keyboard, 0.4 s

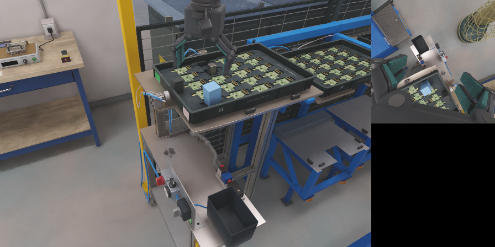R 43 302 578, 0 100 0, -94 0 33, 112. Camera 1007, 0 64 76, 100 0 0

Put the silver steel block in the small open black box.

> a1 f4 w14 i1 e1
